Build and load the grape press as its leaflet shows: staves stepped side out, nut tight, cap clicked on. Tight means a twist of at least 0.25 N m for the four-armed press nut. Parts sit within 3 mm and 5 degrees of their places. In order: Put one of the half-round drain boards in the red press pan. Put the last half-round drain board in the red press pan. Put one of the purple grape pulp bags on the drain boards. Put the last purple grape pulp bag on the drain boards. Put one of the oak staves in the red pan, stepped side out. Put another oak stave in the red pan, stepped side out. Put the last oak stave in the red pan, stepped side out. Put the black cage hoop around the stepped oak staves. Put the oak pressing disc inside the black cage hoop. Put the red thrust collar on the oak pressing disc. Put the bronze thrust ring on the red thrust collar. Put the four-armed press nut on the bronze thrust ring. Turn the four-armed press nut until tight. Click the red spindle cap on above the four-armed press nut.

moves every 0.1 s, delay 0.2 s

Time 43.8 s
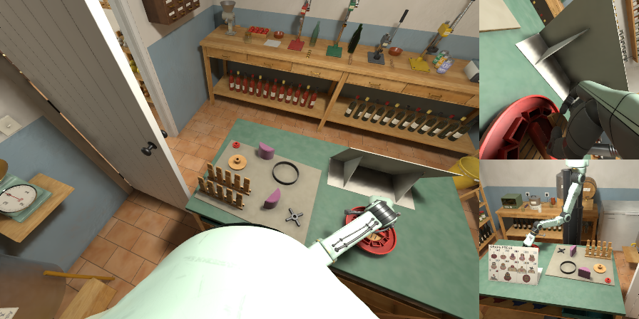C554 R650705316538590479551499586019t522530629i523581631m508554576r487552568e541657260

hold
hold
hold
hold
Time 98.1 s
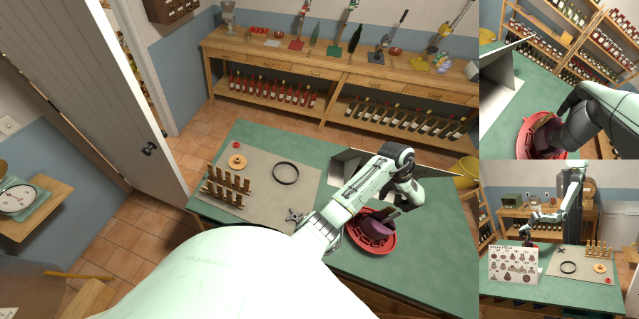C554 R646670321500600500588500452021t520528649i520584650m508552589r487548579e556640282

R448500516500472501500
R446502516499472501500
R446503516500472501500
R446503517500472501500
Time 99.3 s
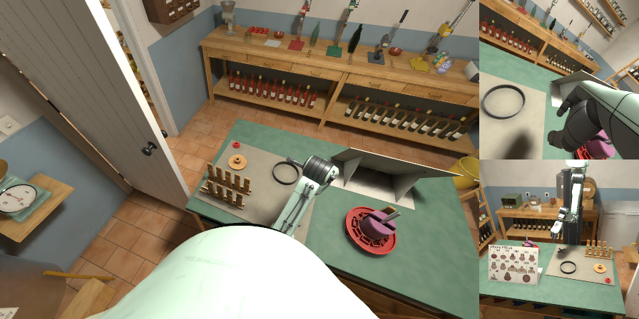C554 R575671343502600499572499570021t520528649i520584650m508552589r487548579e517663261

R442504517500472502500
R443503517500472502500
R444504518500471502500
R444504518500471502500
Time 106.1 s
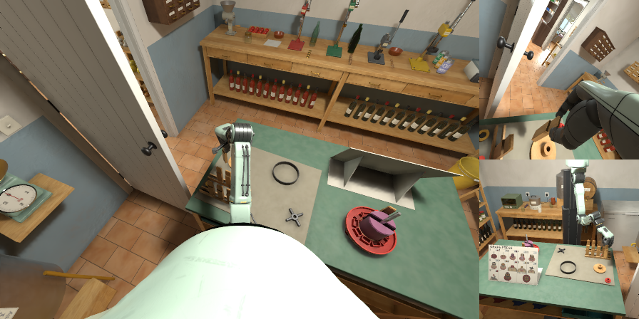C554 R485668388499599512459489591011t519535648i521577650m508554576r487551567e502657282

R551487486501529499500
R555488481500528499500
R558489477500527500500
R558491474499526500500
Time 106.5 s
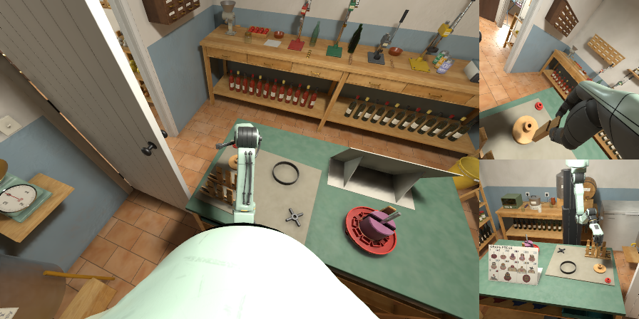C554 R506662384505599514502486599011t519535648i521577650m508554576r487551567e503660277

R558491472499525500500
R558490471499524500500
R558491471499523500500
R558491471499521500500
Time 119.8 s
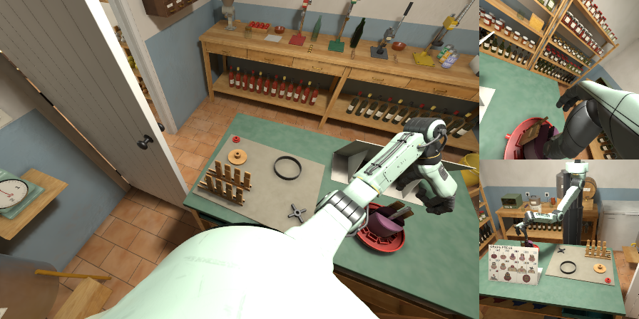C554 R653650316500600493567495426076t519510649i530604650m508606650r487548579e566625290

R455498517493475501500t500508500i500489500m501489500
R445503518492475502500t500508500i500489500m501490500
R439509517492477502500t500509500i500489500m500490500
R437513516492480502500t500510500i500494500m500489500
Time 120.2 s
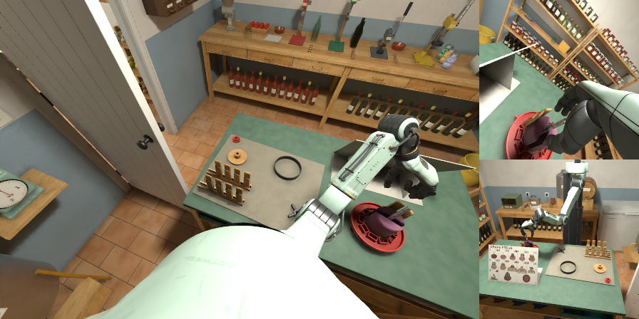C554 R638647322503599485590490458050t519522649i530590650m508592650r487548579e554637289

R437515516491482501500t500503500i500494500m500494500
R438516516491482501500t500504500m500495500
R437516516492482501500t500502499i500497499m500498499
R436515516492482501500t500507499i500496499m500496499r500500499
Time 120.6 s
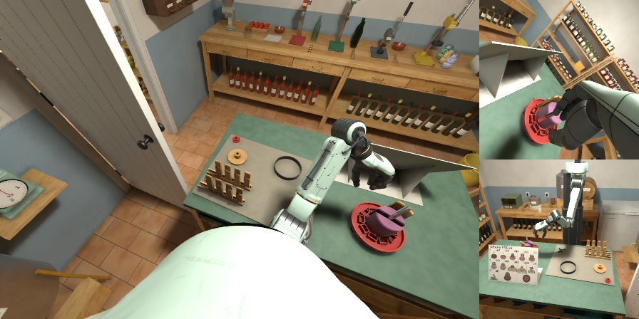C554 R612651329509596474599488491029t519532649i530580650m508580650r487548579e535649286

R436513516491481501500t500502500i501500500m500499500r500500501
R436512517491480500500t500503500i500499500m500498500r500500499
R436510517491479500500t500498500i500502500m500501500r500500501
R435509517491477500500i500501500
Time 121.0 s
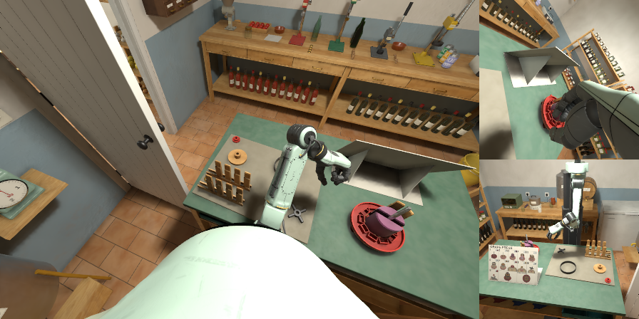C554 R584657336518592466597489521021t520537648i531576650m508576649r487548579e519657281

R434508518491477499500
R434507518491478498500
R435507518491478497500
R435507518491478497500
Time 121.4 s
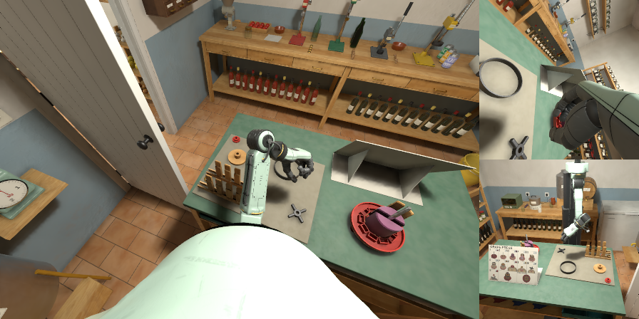C554 R556661343533586462584491554023t519535648i531577650m508577649r487548580e506660275

R435508517491479496500
R437508516492480496500
R444509514493482496500
R455510511495486497500
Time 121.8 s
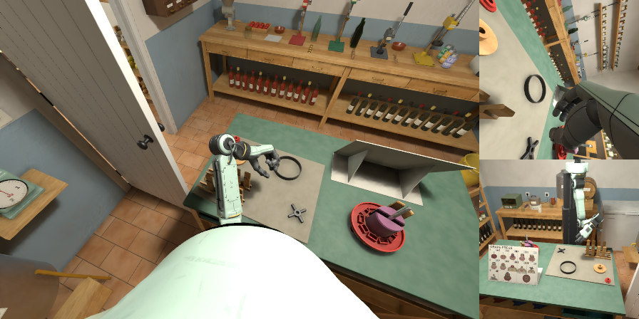C554 R529663350552578465561496579024t519535648i531577650m508577649r487548580e496661272

R473513507497491498500
R488513503
R496509501500499501500
hold
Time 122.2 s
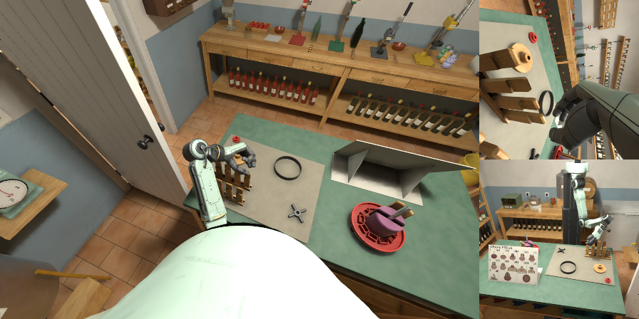C554 R510667355563572471542499591024t519535648i531577650m508577649r487548580e490661271

hold
hold
hold
hold
hold
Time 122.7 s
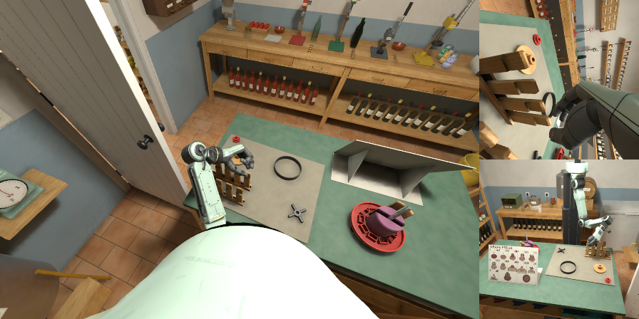C554 R509669356563572471542500591024t519535648i531577650m508577649r487548580e490661270

R501505501
R501511501499499500500
R500515501
R500515501
R500513500
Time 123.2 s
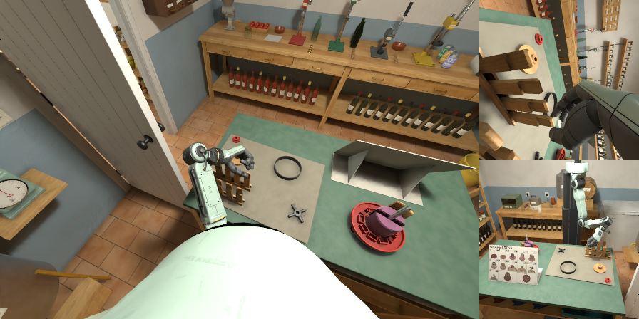C554 R509672356563572471541501591024t519535648i531577650m508577649r487548580e490662270

R500511499
R500506500
R500502500
hold
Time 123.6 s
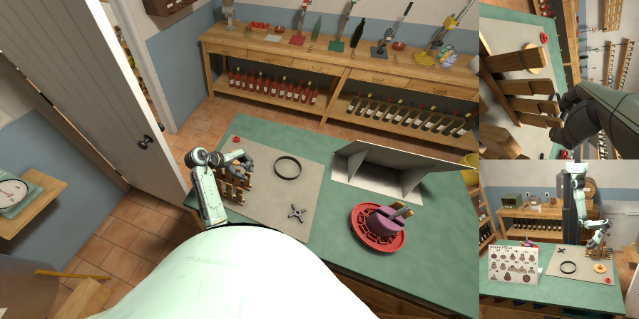C554 R509678356563572471541501591024t519535648i531577650m508577649r487548580e491662268

hold
Rt500501500i500499500m500499500
Rt500504500i500495500m500496500
hold
Rt500504500i500495500m500496500
Rt500503500i500495500m500496500
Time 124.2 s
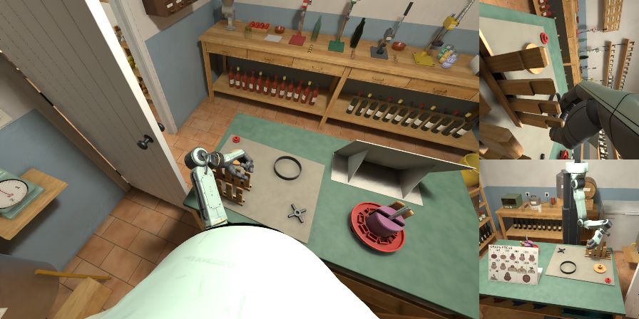C554 R509678356563572471541501591019t520537648i531574650m508575650r487548580e491662268

Rt500503500i500495500m500496500
Rt500503500i500495500m500496500
Rt500503500i500495500m500495500
Rt500501500i500498500m500495500
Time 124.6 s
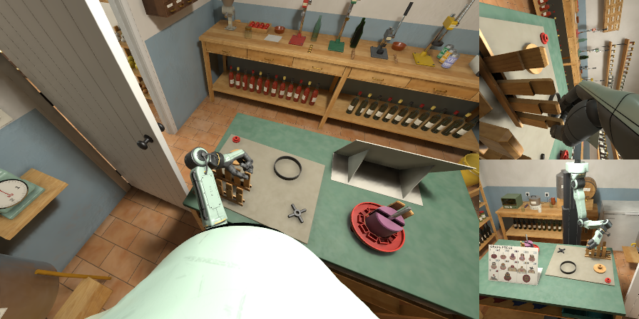C554 R509678356563572471541500591010t520541648i531568650m508570650r487548580e491662267

Rt500499500i500500499m500495500
Rt500505499i499496499m500499499
Rt501515495i498492497m499496497r500500497
Rt502524492i497488496m499492496r500500496
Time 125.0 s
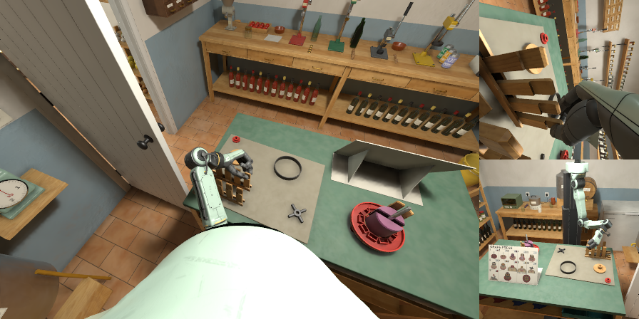C554 R509678356563572471541500591007t520540649i531566650m508565650r487548580e491662268

R500498500t503526491i497487495m499490495
R500491500t503524491m499490495r500500496
R500483500i497486495
R500481500m499489495r500500497
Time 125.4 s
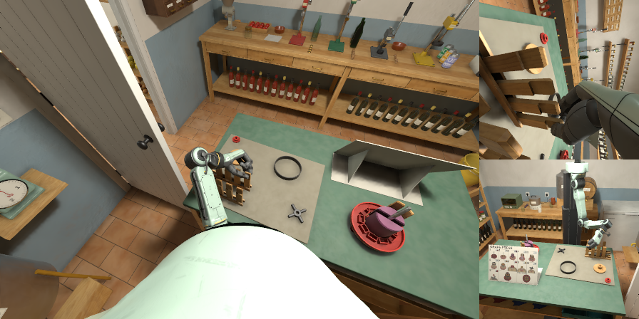C554 R509677356563572471541501591004t519543648i531566650m508566649r487548576e491662268

R500483500r500501497
R500489500
Ri498486494m499489494r500501497
hold
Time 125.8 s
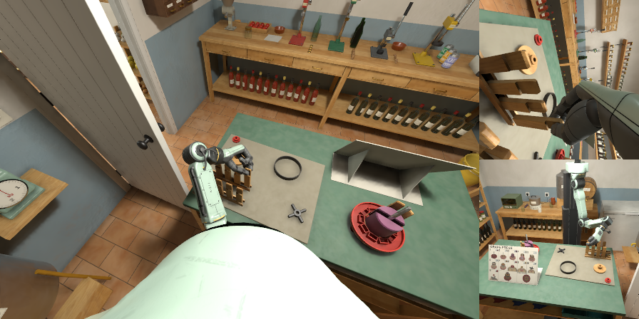C554 R509670356563572472541500591003t519543648i530565651m508566650r487549572e490662270

Rr500501497
R501500500
R508497498500498500500
R518493495500496500500t503524491i497488495r500501499
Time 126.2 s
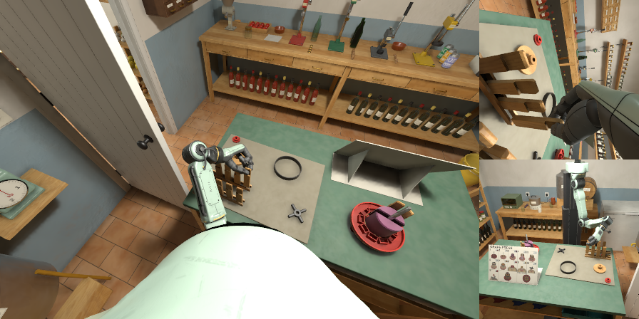C554 R509669356563572471541500591003t519543648i531564650m508566650r487550568e490661270

R532489491499493500500
R544485488499490499500
R552482487499488499500
R556481486498487498500
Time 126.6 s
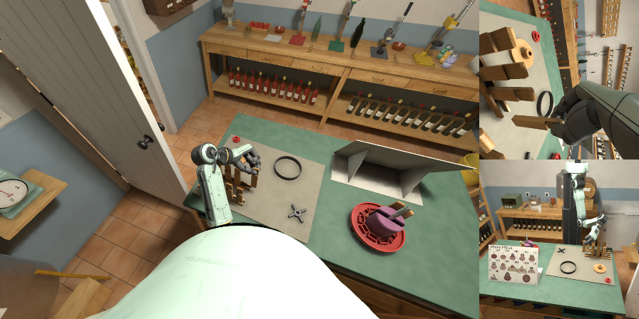C554 R520666354565572476533501594003t519543648i531565650m508566650r487551567e493663267

R554482486499487498500
R550483488500488498500
R548485490500488498500
R546486491500489498500
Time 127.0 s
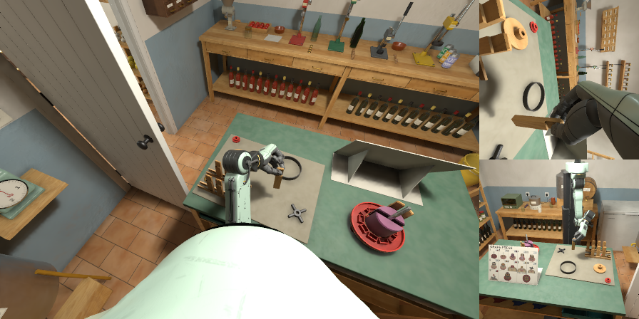C554 R543658348570570488514503599003t519543648i532565650m508566650r487551567e501665258

R545487492500489497500
R544487493500489497500
R543488494500490498500
R543488494500490498500
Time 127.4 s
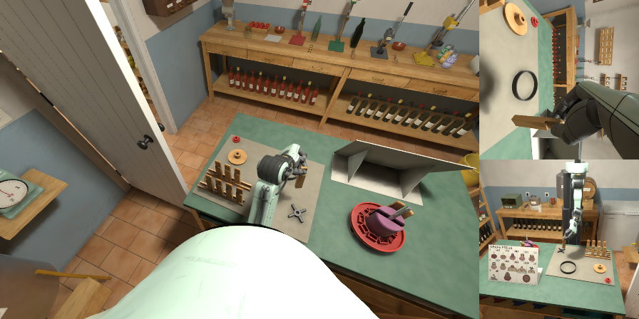C554 R564651345573568501496503600003t519543648i532565650m508566650r487551567e506666254

R545488494500489498500
R545489493501489498500
R546489491501489498500
R549488489500489498500
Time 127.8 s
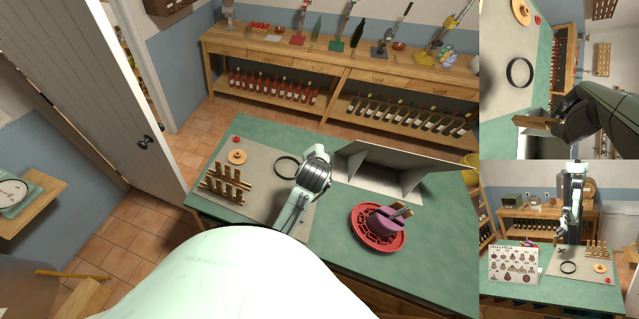C554 R584646343574566513480503598003t519543648i532565650m508566650r487551567e514665257

R551488487499489499500
R554487484499488499500
R557486479498488498500
R558486475498489498500
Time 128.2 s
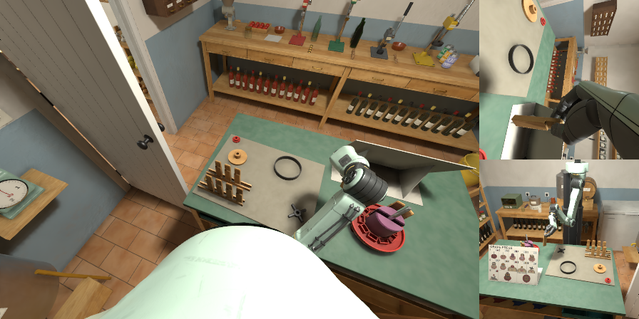C554 R606641338572565526463504593003t519543648i532565650m508566650r487551567e529661260

R556486472497489499500
R555487469497489499500
R554489468497489499500
R551492467497489500500i496487494
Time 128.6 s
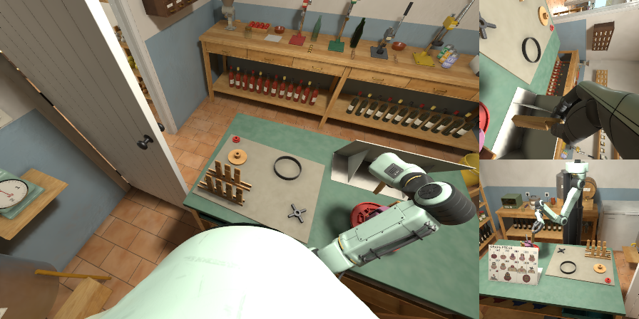C554 R631635327567564537446508584003t519543648i532565650m508566650r487551567e550652260

R549495466497489500500
R541502469497489500500
R532508473498489501500
R525513477499489503500
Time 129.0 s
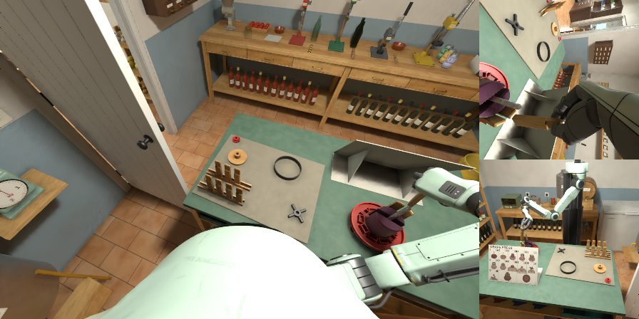C554 R653632313560565546432511573003t519543648i530565650m508566649r487551567e571638254

R516519482499489504500
R510524485499489505500
R506526488500489505500
R502526491500490505500
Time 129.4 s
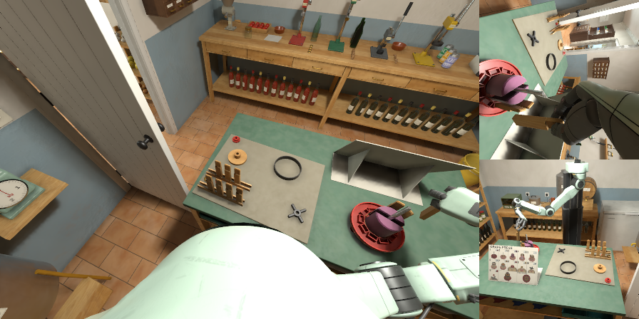C554 R662640304547569555420508559003t519543648i530565650m508566649r487551567e582627249

R499526493499491506500
R497525494499491506500
R497523496499492505500
R497520497499494504500
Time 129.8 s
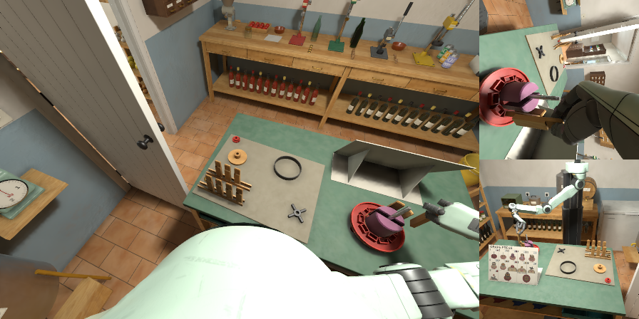C554 R662651301532572562411500545003t519543648i530565650m508566649r487551567e588619247

R497512498499496502500
hold
hold
R500500500
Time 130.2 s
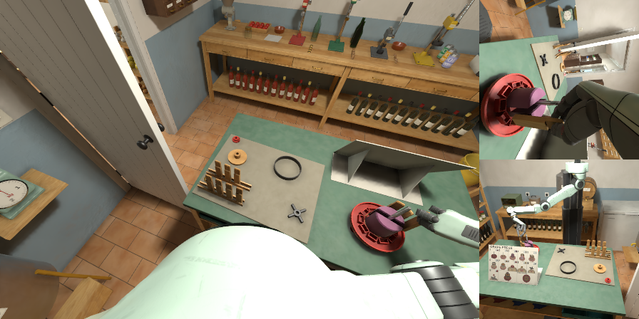C554 R660659299523573564407496538003t519543648i530565650m508566649r487551567e592611247

hold
R500501500
R500505500e502502500
R499512500500499501500e502508500
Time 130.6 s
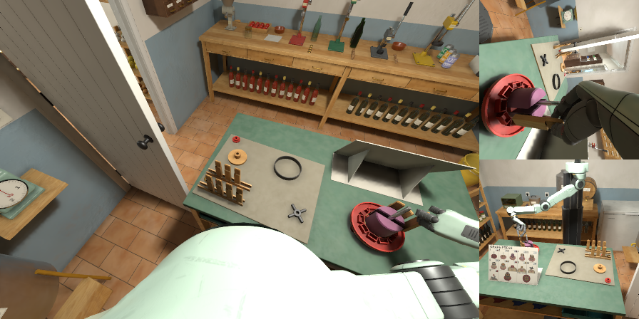C554 R661659299523574564407497538003t519543648i530565650m508566649r487551567e592611247

R499515500e502515500
R500512500500500500500e500515500
R501505500
hold
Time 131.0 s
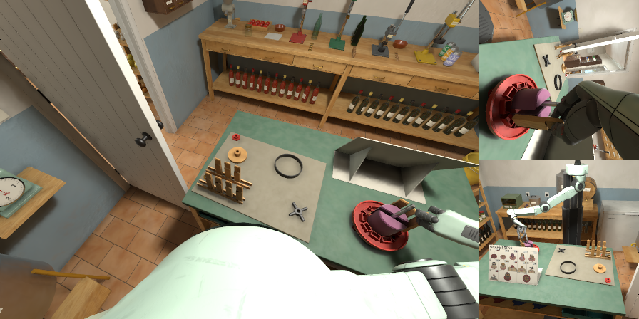C554 R660659299522574564407496537003t519543648i530565650m508566649r487551567e593609247

hold
hold
hold
hold
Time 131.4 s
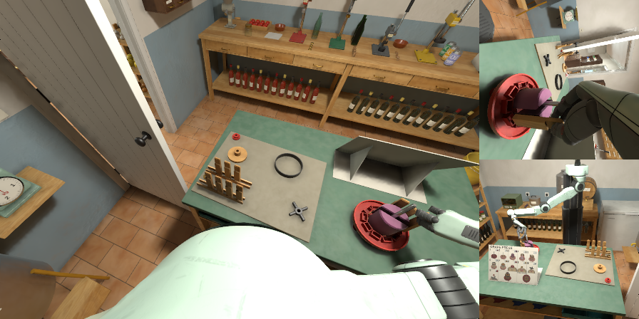C554 R661659299522574564407496537003t519543648i530565650m508566649r487551567e593610247

hold
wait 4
R499500501
R498500501500500499500
R497502501
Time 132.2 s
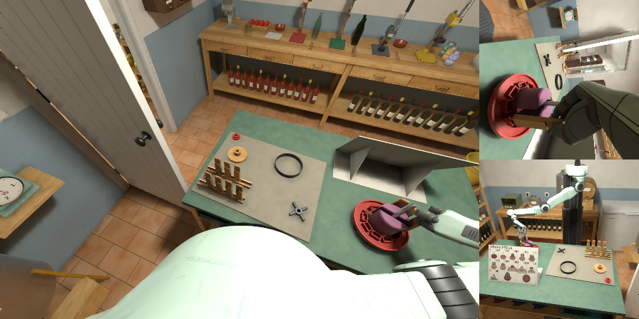C554 R661659299522574564407496537003t519543648i530565650m508566649r487551567e593610247

R497503501500501499500
R499504501
R500505500
R500506500
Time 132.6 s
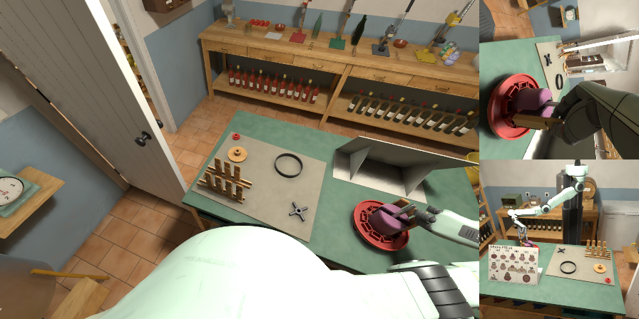C554 R660660300524574563407497538003t519543648i530565650m508566649r487551567e591613247

R500506500
R499505500
R499505500i498487495
R500505500
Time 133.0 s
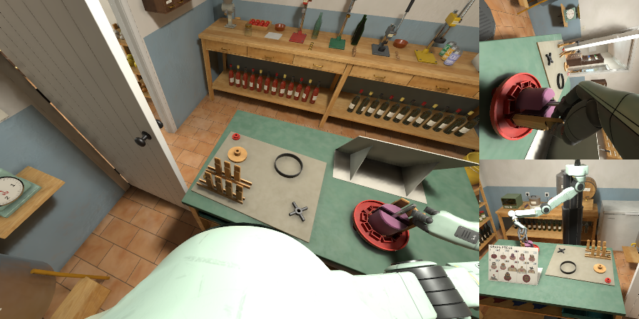C554 R660663300524574563408497538003t519543648i530565650m508566649r487551567e591613247

R500505500
R500505500
R500505500
R500505500
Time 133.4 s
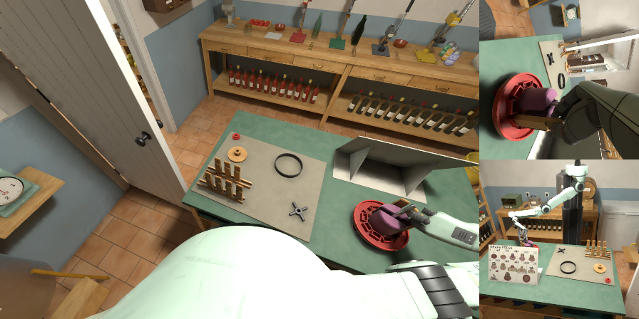C554 R660665300524574563408497538003t519543648i531565650m508566649r487551567e591613247

hold
R499501499
hold
R500501500
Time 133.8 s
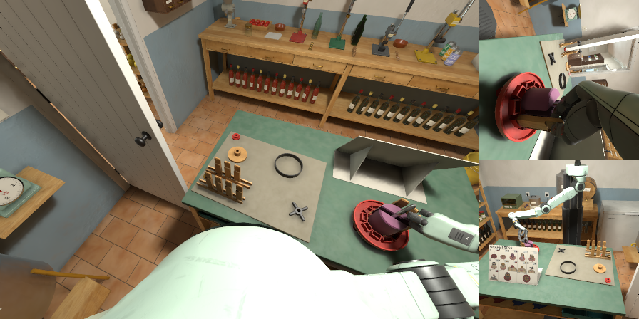C554 R660667300524573564408497538003t519543648i531565650m508566649r487551567e591613247

hold
hold
Rt501512496i498494498m500494497
Rt499500500i500499500m500499500
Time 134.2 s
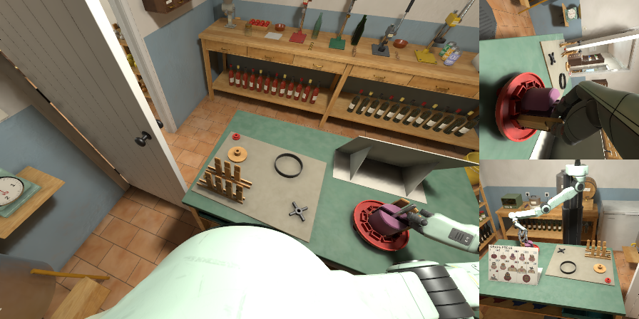C554 R660667300524573564408497538003t519543648i531565650m508566649r487551567e591613247

Rt500499500i500501500m500501500
hold
Rt501500500i500501500m500501500
Ri500501500m500501500
Rt501496500i500505500m500506500r500500501
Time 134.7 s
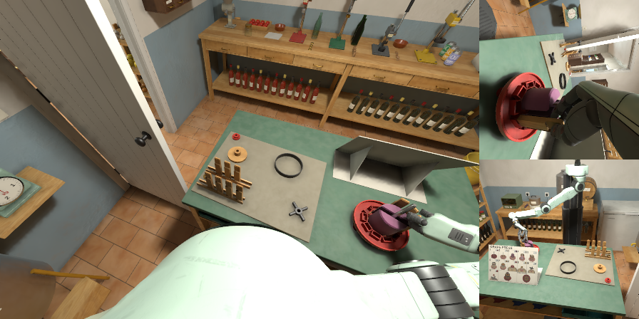C554 R660667300524574563408497538008t519541649i531567650m508567650r487551567e591613247

Rt501494500i500512500m500507500r500498506
Rt500495500i500508499
Rt500499500i500503500r500499506
R500496500t500502500r500499506
R500490500r500499506
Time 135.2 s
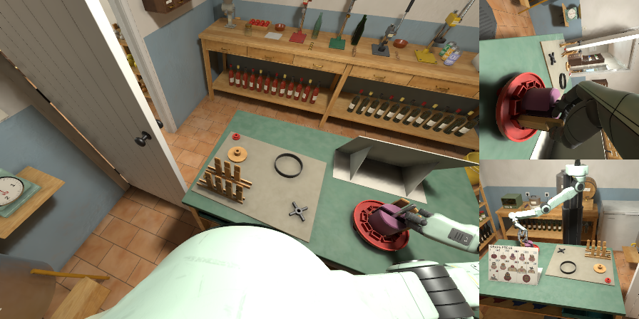C554 R660667300524574563408497538021t519535649i531576650m508574650r487550572e591613247

R499486500
R499486500
R499491500
R500496500
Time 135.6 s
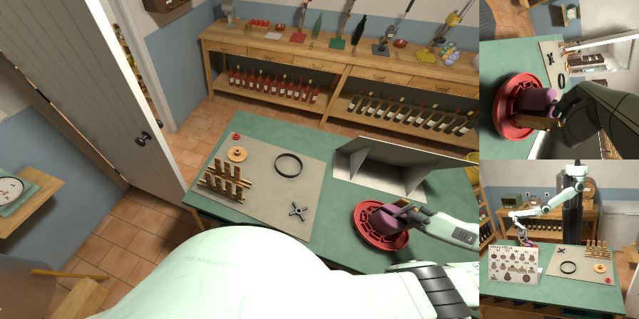C554 R660664300524574563408497538019t520537649i531575650m508575650r487548579e591614247

hold
hold
hold
R499498500
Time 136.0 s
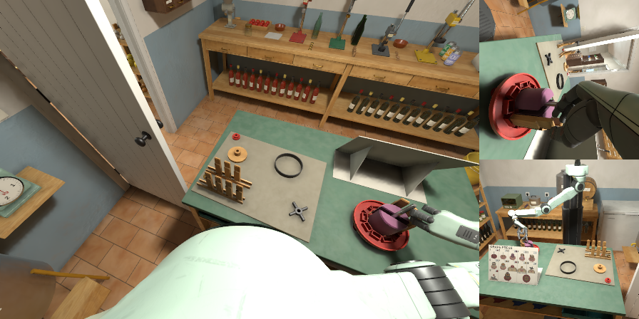C554 R660661300524574563408497538019t520537649i531575650m508575650r487548579e591614247

R499492500e501491500
R500484500e501481500
R500476500e501477500
R499474500e500478500
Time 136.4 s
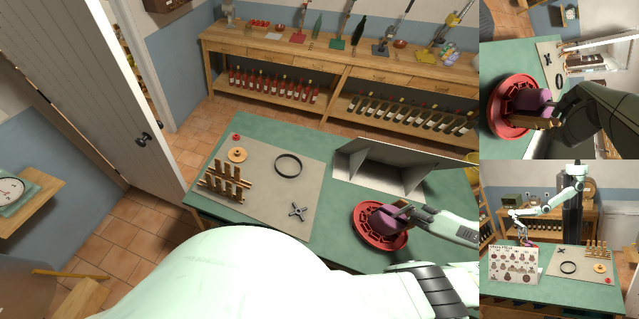C554 R660661300524573564408497538019t520537649i531575650m508575650r487548579e590615247

R500473500e500477500
R500475500e501477500
R500480500e501478500
R499488500e500481500
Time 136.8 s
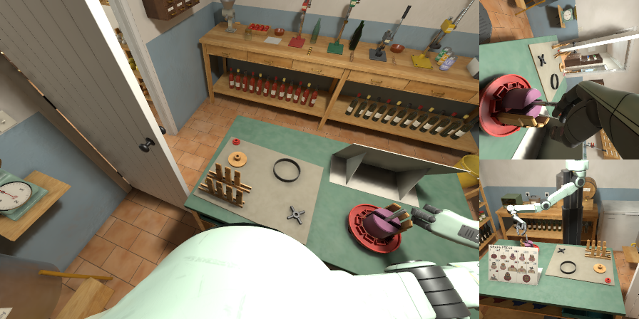C554 R660659300524574563408497538019t520537649i531575650m508575650r487548579e591615247

Re500491500
hold
hold
hold
